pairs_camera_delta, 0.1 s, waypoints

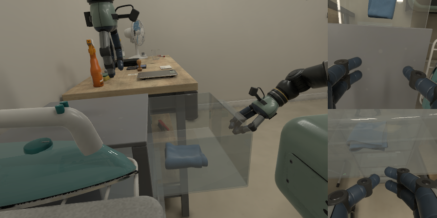R 245 68 662, -75 64 18, -7 -34 94, 7, tips 0 -12 145, 12 11 147, -12 11 147. L -129 -107 503, 10 92 38, 7 38 -92, 62, tips 0 40 145, 12 -39 146, -12 -39 147. Camera 1092, -8 -93 -35

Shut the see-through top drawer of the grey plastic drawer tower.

R: position x=-15 y=-4 z=-7 rotation rx=+0.4 ry=+1.7 rz=-4.7 grip=-1 thumb thumb_x=+0 thumb_y=+0 thumb_z=+0 index index_x=+0 index_y=+0 index_z=+0 middle middle_x=+0 middle_y=+0 middle_z=+0 | L: position x=-35 y=-9 z=-9 rotation rx=-1.5 ry=-0.2 rz=+0.8 grip=+1 thumb thumb_x=+0 thumb_y=+0 thumb_z=+0 index index_x=+0 index_y=+0 index_z=+0 middle middle_x=+0 middle_y=+0 middle_z=+0
